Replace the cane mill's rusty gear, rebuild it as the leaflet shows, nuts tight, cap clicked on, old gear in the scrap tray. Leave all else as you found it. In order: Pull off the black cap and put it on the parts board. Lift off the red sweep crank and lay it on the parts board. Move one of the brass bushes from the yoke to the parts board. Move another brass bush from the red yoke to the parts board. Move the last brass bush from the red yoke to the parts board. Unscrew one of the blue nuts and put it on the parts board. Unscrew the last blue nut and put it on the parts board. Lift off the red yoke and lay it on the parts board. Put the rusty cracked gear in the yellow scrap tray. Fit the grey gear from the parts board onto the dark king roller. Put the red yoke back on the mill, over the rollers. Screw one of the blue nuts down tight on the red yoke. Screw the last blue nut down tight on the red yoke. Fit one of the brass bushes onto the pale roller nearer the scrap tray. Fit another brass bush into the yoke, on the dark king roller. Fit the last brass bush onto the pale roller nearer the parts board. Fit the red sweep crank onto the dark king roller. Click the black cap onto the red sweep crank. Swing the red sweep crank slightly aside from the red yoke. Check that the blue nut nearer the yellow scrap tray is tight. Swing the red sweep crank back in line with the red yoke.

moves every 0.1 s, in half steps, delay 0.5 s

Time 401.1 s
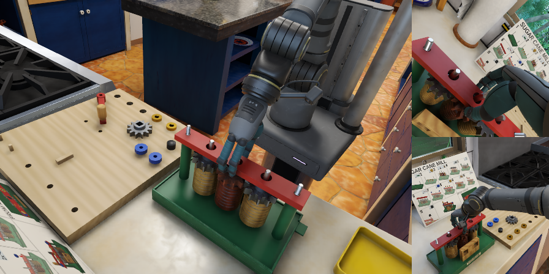C537 R523582341498600501441500419038t513513604i518564605m503563605e574516429

hold
Rt502525493i500483496m500490498
hold
Rt502524493
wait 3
R498498500
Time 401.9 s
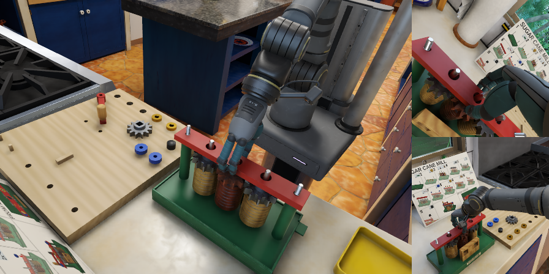C537 R523582341498600501441499419032t513516604i518561605m503561605e574516429

R498496500
R498492502
R498490502
R498486500
R498484500
R500482500
R500482502
R500484502
R498482502
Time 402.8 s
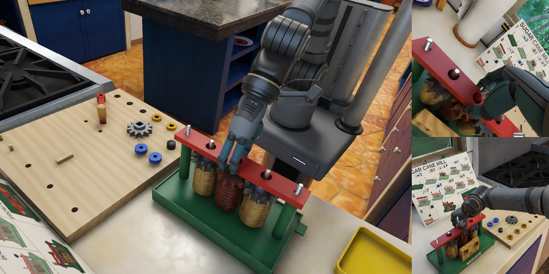C537 R523582341498600501441500419032t513516604i518561605m503561606e574516429

R498482502
R498482502
R498482500
R498484500
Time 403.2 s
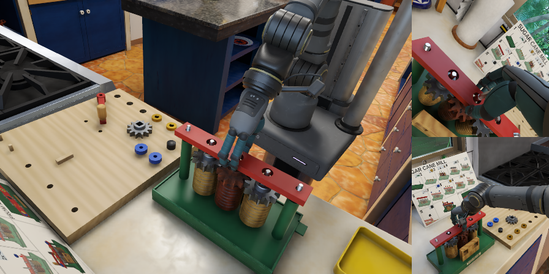C537 R523579341498600501441500419032t513516604i518561605m503561606e575516430

R498484500
R500484500
R500482500
R500482502
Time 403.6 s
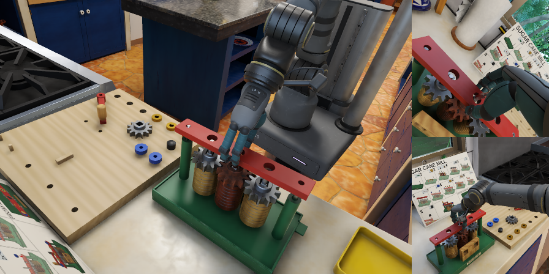C537 R523577341498600501441500419032t513516604i518561605m503561606e575516430

R500484502
R498484502
R498484500
R498484500
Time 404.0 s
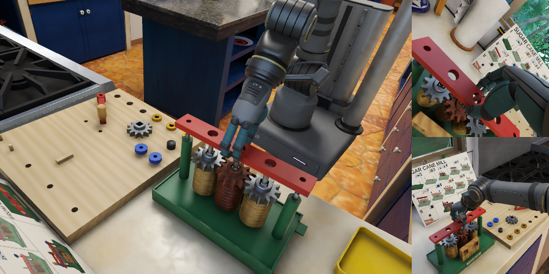C537 R523574341498600501441500419032t513516604i518561606m503561606e575516430

R500484500
R500484502
R498484502
R498484500
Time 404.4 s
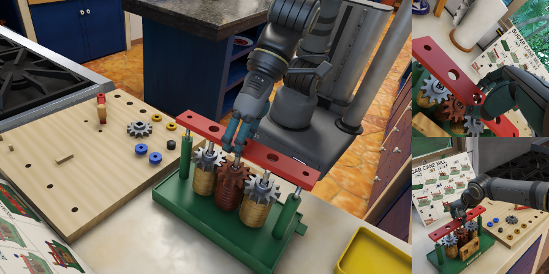C537 R523571341498600501441500419032t513516604i518561605m503561606e575516431

R498484500
R500484500
R498484502
R498484500
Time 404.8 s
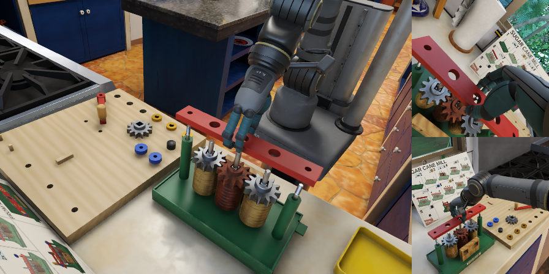C537 R523569341498600501441500419032t513516604i518561606m503561606e576516431

R498484500
R500484500
R500484502
R498486502m501490496
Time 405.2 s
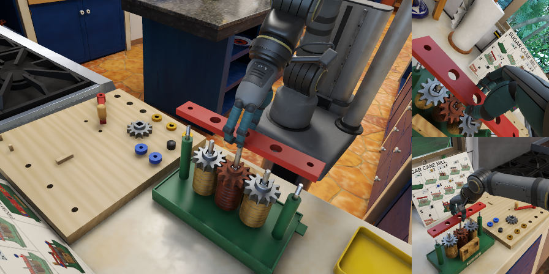C537 R523567341498600501441500419032t513516604i518561606m503561606e576516431

R498490502
R498492500
hold
hold
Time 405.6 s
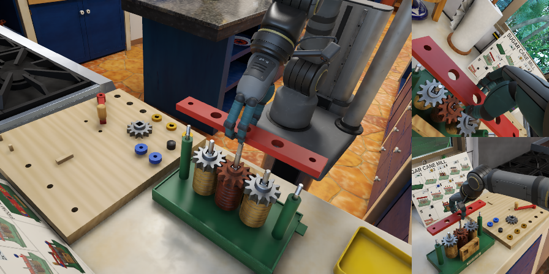C537 R523564341498600501441500419032t513516604i518561606m503561606e576516431

hold
R496496501
R494492499
R488486498
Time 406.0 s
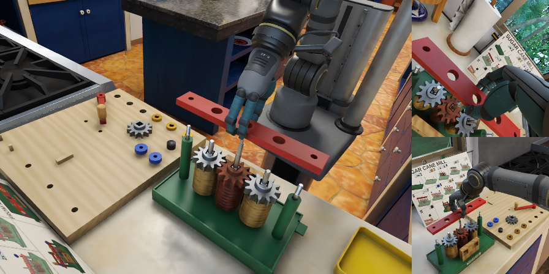C537 R523562341498600501441500419032t513516604i518560605m504561605e576516431

R480482499
R469484504
R460488512
R451494519
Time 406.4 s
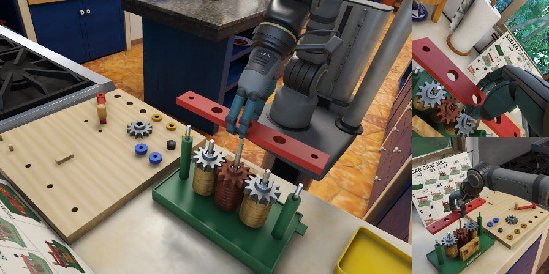C537 R523562341498600501441500419032t513516604i518560605m504561605e576516431

R442496526
R431498532
R422498537
R418498539
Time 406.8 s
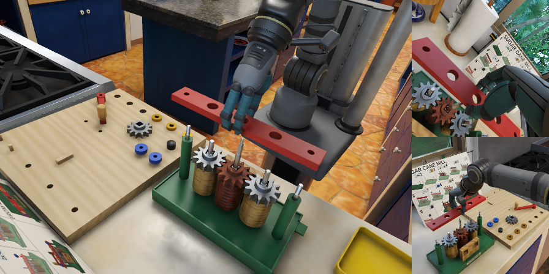C537 R520560341498600501441500419032t513516604i518560605m504561605e574516430

R415498540498502500500
R417500541
R417500541
R415500540
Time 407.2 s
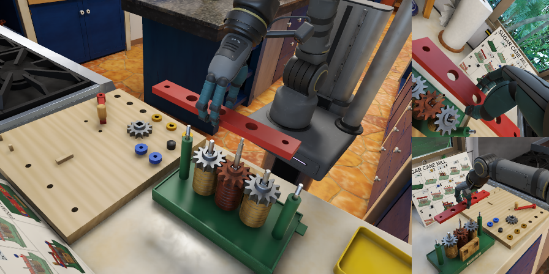C537 R511559345498600501441500419032t513516604i518560605m504561605e571516429

R415500540
R415500540
R415500540
R415500540500502500500
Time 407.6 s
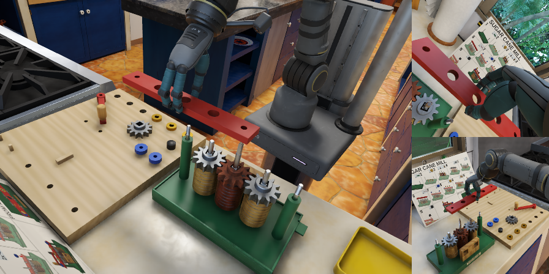C537 R496560351499600500441499419032t513516604i518560605m504561605e566518428

R415502540
R417510541
R420520539
R426536534
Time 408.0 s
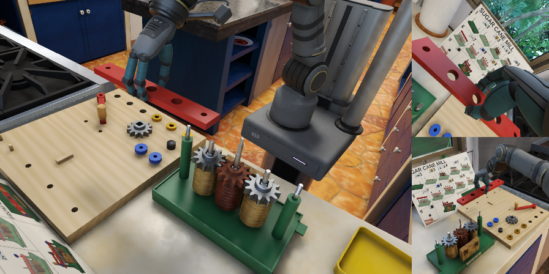C537 R481560358499600500441499419032t513516604i518560605m504561605e558521426

R437552529
R454568522
R467578515500502502500
R485586508
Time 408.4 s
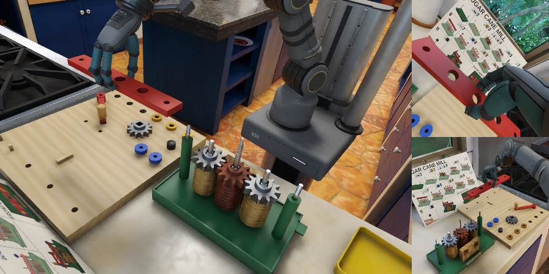C537 R467561365499600500440500420032t513516604i518560605m504561605e547527424

R493588503
R498590502
R500586500
R500580500
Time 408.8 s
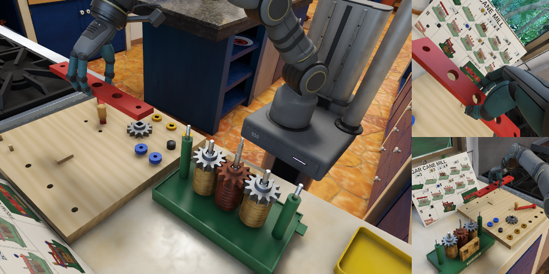C537 R455569371499600500440500420032t513516604i518560605m504561605e538534424

R500572500500502500500
R500560502
R500552502
R500540500
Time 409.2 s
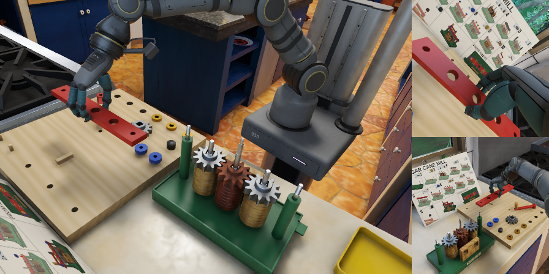C537 R452585372498600500440499420032t513516604i518560605m504561605e537535425

R500532498t503525493m500491497
R502520498
R502512500
hold
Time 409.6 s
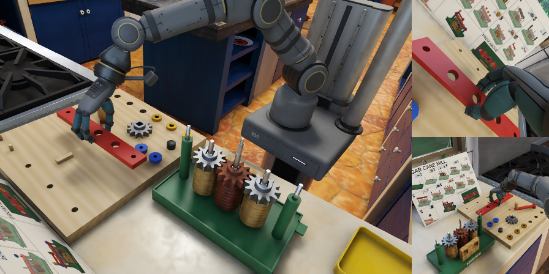C537 R452599372499600500439499421032t513516604i518560605m504561605e536536425

R500500500
hold
hold
hold
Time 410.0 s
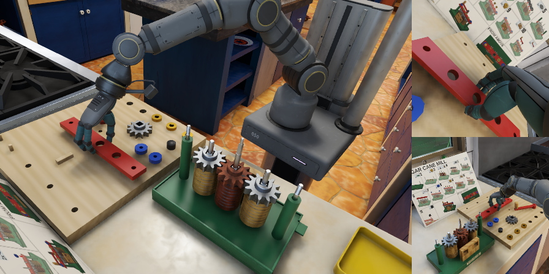C537 R452606372498600500439499421032t513516605i518560605m504561605e534538425

hold
hold
R502496500
hold
hold
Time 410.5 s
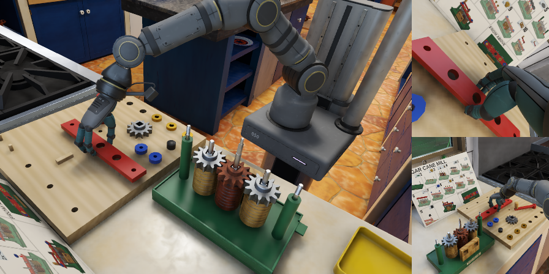C537 R452607372498600500439499421032t514516605i518560605m504561605e534538425

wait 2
R502502500
R502504500
R500508500
R500506502
R500508502
R500506500
R500506500
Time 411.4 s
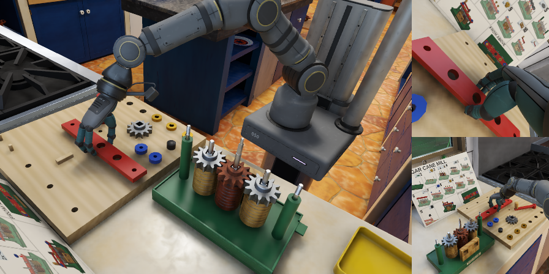C537 R453607372498600500439499421032t514516605i518560605m504561605e534538425

R500506500
hold
R500498500
hold
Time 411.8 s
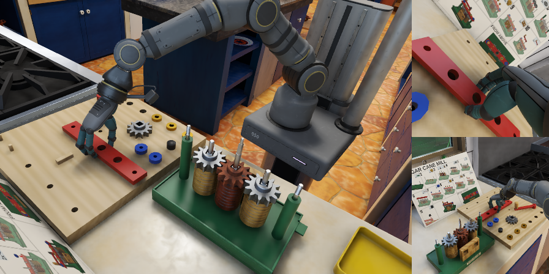C537 R453608372498600500439499421032t514516605i518560605m504561605e534538425

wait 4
R500500500t500516497i499490498m500495499
Rt500503500i500498500m500499500
Rt500499500i500501500m500501500
Rt500499500i500502500m500502500
Rt500499500i500502500m500502500
Rt500498500i500503500m500503500
Rt500494500i500508500m500507500
Rt500489499i500514499m500511500
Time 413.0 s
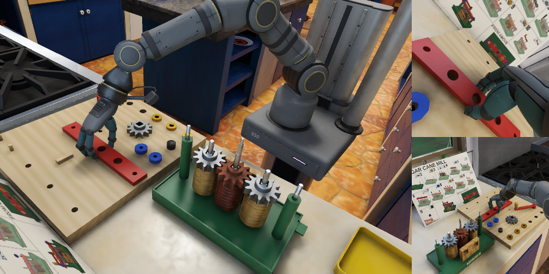C537 R453609372498600500439499421034t513514605i518561606m503561605e534538425

Rt499489499i500514499
Rt499496500i500506500m500508500
Ri499500500
Rt500502500i500497500
Rt500502500m500502500
Ri500499500
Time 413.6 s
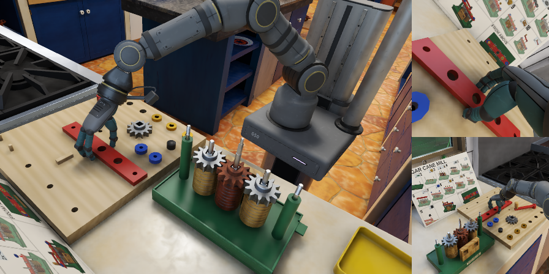C537 R453609372498600500439499421048t513508605i518569606m503568605e534538425

hold
hold
R500496500t500495500i500505500m500505499
R500490500t500490500i500510500m500512499
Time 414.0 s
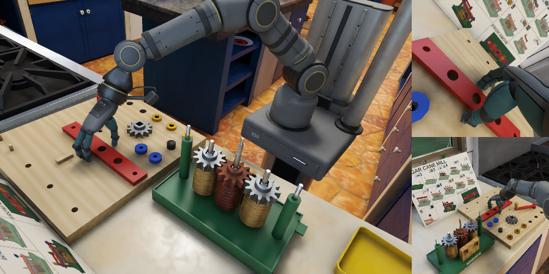C537 R453609372498600500439499421058t512505604i518574605m503576605e534538425

R500480500t500487500i500512500m500513500
R500470500m500507500
R500460500
R500450500i500501500m500499500
R500438500
R500426500
R500414500498502498500
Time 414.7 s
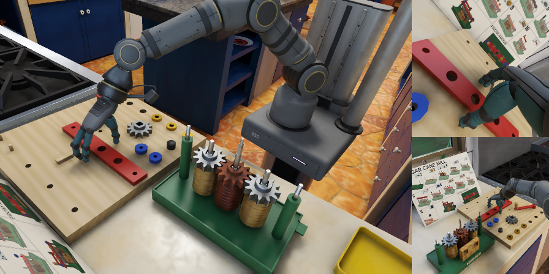C537 R453608372498600500439499421076t512496604i518584605m503586605e534538425

R498404500497504495500
R500398500495506493500
R506398499493506491500
R519400493491508491500
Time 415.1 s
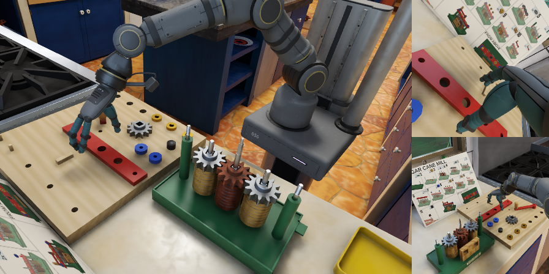C537 R453601372498600500439499421081t512492603i518587605m503588605e536536425

R534404487491508491500
R554418478489510490500
R571436470489510490500
R584458464489510490500
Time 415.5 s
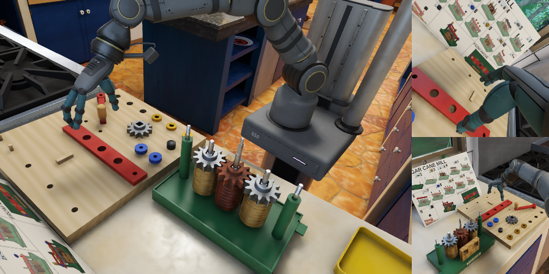C537 R453583372500600498437499422081t512491603i518587605m503588605e538534425

R591476461491508491500
R593488461492508489500
R595496459492508489500
R595498459491510491500
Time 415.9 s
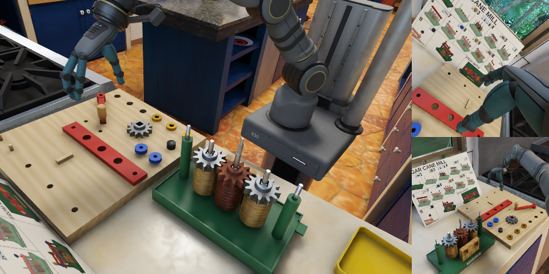C537 R458566369506600493433498425081t512491603i518587605m503588605e541532425

R595498457491510491500
R595498457489508490500
R595498457490508488500
R595498459490508488500
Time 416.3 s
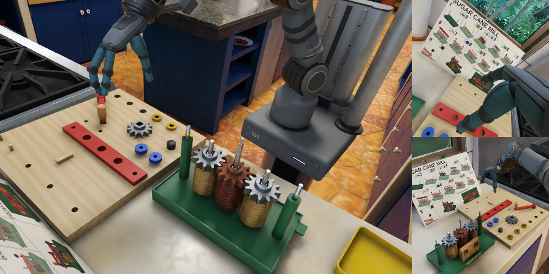C537 R474561362511598486429498429081t512491603i518587605m503588605e553523427

R595496459491508491500
R595496457491508491500
R595500457493508493500
R584518462
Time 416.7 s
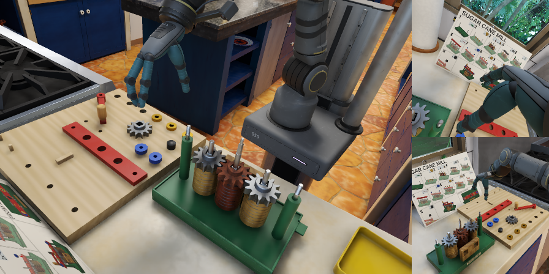C537 R491560355515597480425498434081t512491603i518587605m503588605e564518429

R571538470
R545560480500500498500
R522570491
R504570499
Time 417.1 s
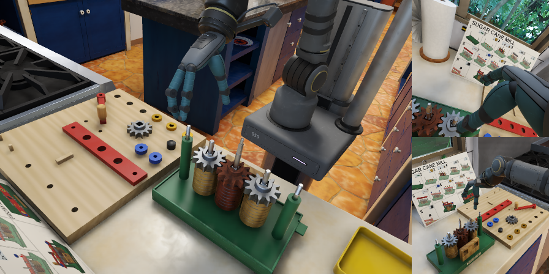C537 R508560347520594473422499438081t512491603i518587605m503588605e573516433

R498562500
R498550502
R498538500
R498526502
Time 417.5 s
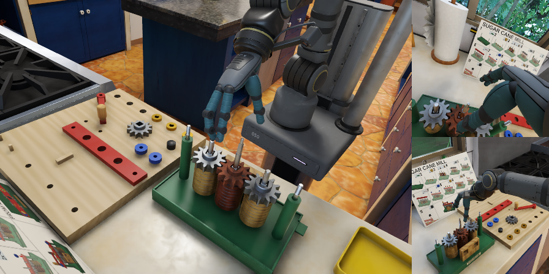C537 R522565341521593471420499440081t512491603i518587605m503588605e578515435

R498516500
hold
hold
hold
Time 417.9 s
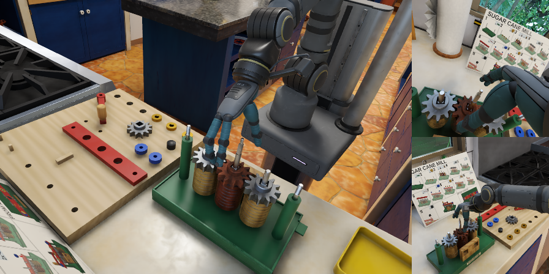C537 R523576341521593471420500440081t512491603i518587605m503588605e576515433

hold
hold
hold
R498500500
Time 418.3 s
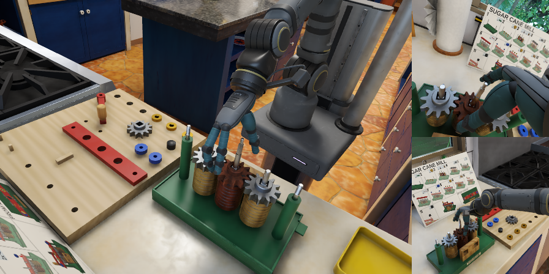C537 R522580341521593471420500440081t512491603i518587605m503588605e576515433

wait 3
R498502502
R498504502
R498508502
R498510500
R498512500
R498512500
R498514500
R498514500
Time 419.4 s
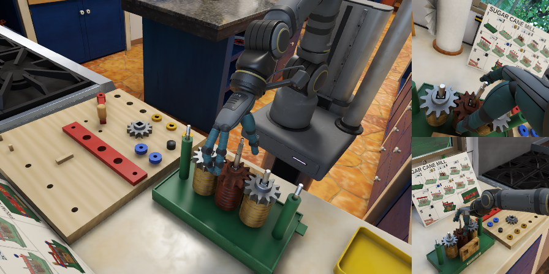C537 R522581341521593471420500440081t512491603i518587605m503588605e576515433

R498514500
R500514500
R500514500
R498514500
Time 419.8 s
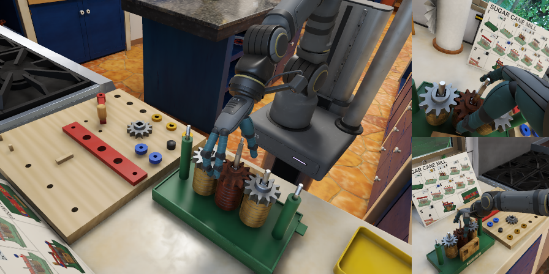C537 R522583341521593471420500440081t512491603i518587605m503588605e575515432

R498512500
R498510502
R500508502
R498506502
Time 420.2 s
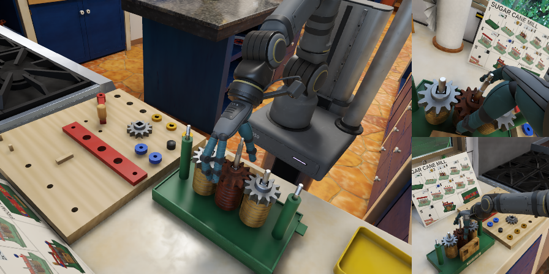C537 R522585341521593471420500440081t512491603i518587605m503588605e574516432

R498504500
R498502500
hold
hold
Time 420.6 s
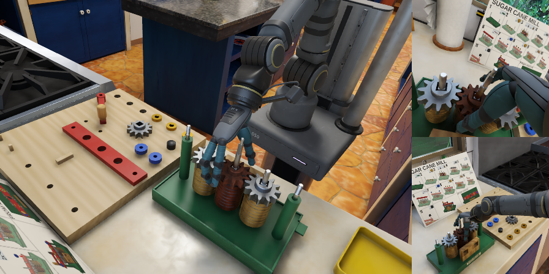C537 R522588341521593471420500440081t512491603i518587605m503588605e574516431

Rt500508501i500497500m500495500
Rt500509501i500495500m500494500
Ri500496500m500494500
Rt500506500i500500499m500494500
Rt500505500i500503498m500494500
Rt500506500i500503498m500494500
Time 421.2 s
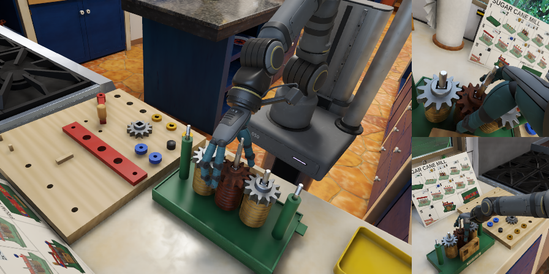C537 R522588341521593471420500440081t512491603i518587605m503588605e573516431

Rt500506500i500508498m500495500
Rt500501500m500495500
Rm500495500
Rt500501500m500500501
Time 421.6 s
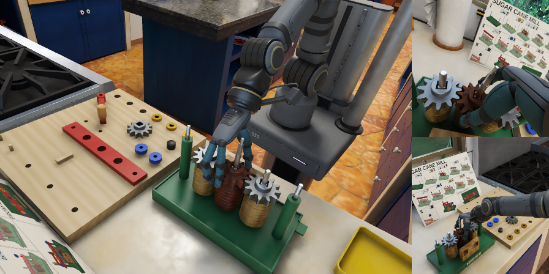C537 R522588341521593471420500440067t513501604i518579607m503581605e573516431

Rt500512500i500494502m500498500
Rt501522498i500487503m500495499
Rt501527496i500484503m500491498
Rt501523497
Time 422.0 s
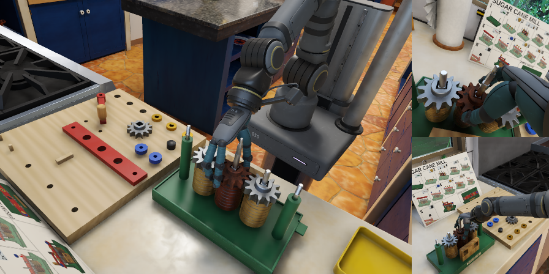C537 R522588341521593471420500440062t513505604i518584606m503574605e573516431

Rt501521496i500490500m500487499
Rt501522495i500490499
Ri500490499m501486498
Rt502523495
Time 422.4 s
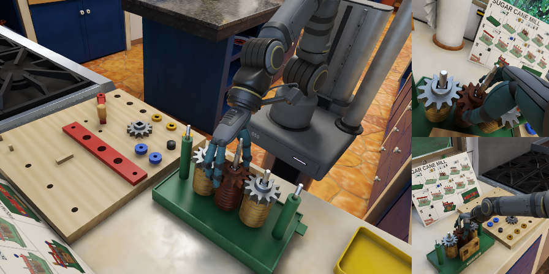C537 R522588341521593471420500440057t513508605i518581607m503574605e573516431

hold
R502500502498498502500
R504498503495498503500
R502496502
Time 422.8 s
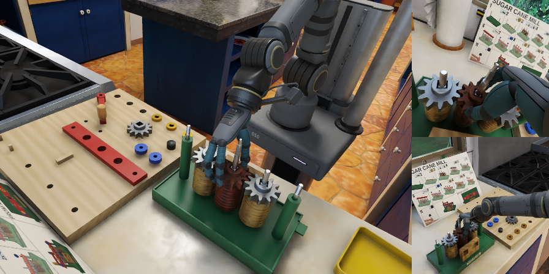C537 R522588341521593471420500440048t513513604i518574607m503574605e573516431

R500494500
R498490500
R498488500
R498484500
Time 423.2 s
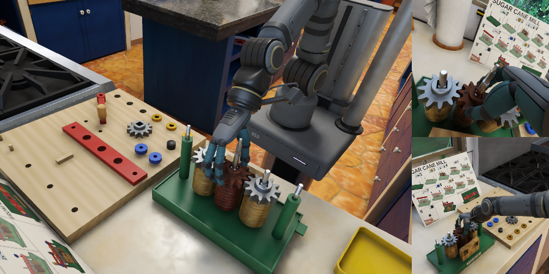C537 R522588341521593471420499440048t513513605i518573607m503574605e574516431

R500484500
R500482500
R500484502
R498484502
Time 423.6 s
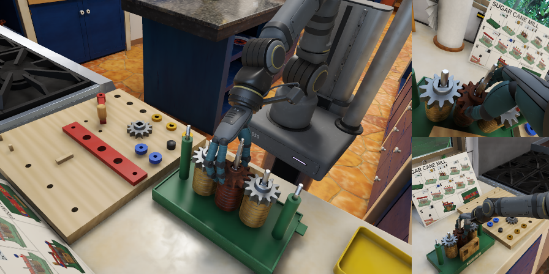C537 R523588341520593470421497439046t513514605i517572607m504574605e574516432

R498484502
R498484500
R500482500
R500484500t501522494i500491499m500485498
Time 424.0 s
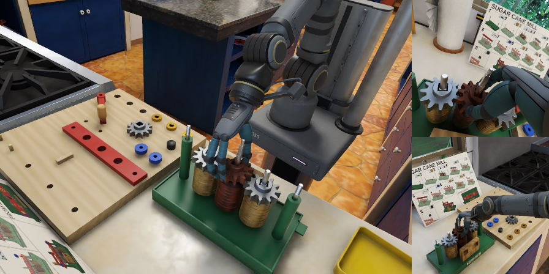C537 R523585341520593470421497439045t513515605i517571607m504574605e575515432

R500488502i499488498
R498494502
Rt502522493m500487498
Rt502524493i500488499m501486498
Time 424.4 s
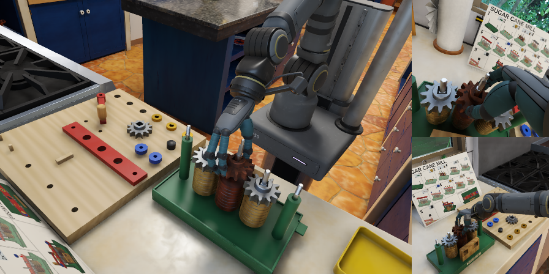C537 R523583341520593470421497439041t513517604i517570607m504572605e576515433

R498498500
R500498500500500502500
R500496500505498505500
R502494500511498510500
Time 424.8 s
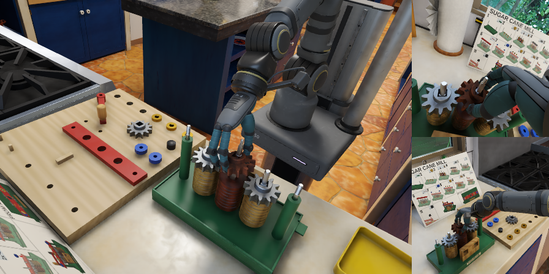C537 R523581341520593470421497439038t513519604i517570606m503568605e576515433

R502492500516500514500t501525492i500488498m500486497
R504492501518500517500
R504488501520500517500
R502486502520500515500
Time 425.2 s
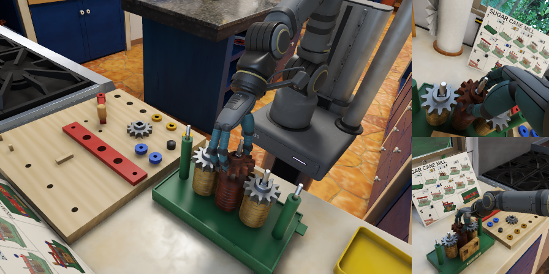C537 R523581341520593470421497439037t513518604i518570606m503567606e576515433

R502486502515502510500
R500484502
R500484500502500502500
R498484500
